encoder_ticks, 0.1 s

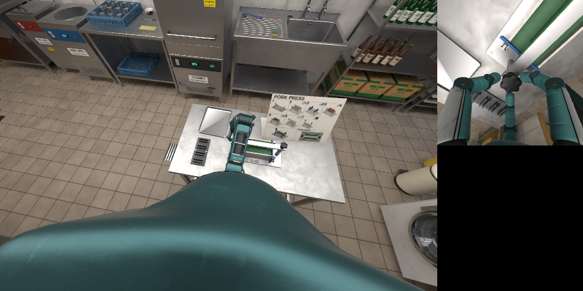R joints 4 20 91 10 -72 166, 557 -12 145, 0 1 -100, -98 -19 0, 41, tips 0 -29 152, 26 15 152, -25 14 152. Torso joints 838. Base. Camera 94 11 865, 47 8 -88, 17 -99 0
2091,2280,3078,2161,1228,3936,41,0,-29,152,26,15,152,-25,14,152,838,0,0,2048

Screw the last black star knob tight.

2091,2280,3078,2161,1228,3935,47,0,-31,152,28,16,152,-27,16,152,838,0,0,2048
